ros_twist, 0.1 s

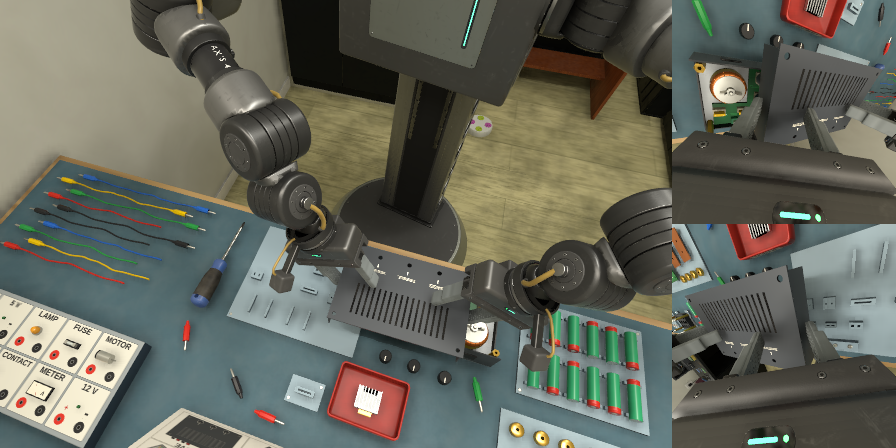R 544 87 134, -9 45 -89, 19 -87 -46, 59. L 508 252 134, 10 -46 -88, 18 -86 47, 59. Base. Camera 777 200 719, -45 -28 -85, -50 86 -2

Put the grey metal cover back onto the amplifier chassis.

right_twist: {linear: {x: -0.047, y: 0.064, z: 0.004}, angular: {x: 0.00, y: 0.00, z: 0.00}}
right_gripper: {position: 0.055}
left_twist: {linear: {x: -0.041, y: 0.057, z: -0.003}, angular: {x: 0.00, y: 0.00, z: 0.00}}
left_gripper: {position: 0.055}
cmd_vel: {linear: {x: 0.000, y: 0.000}, angular: {z: 0.00}}
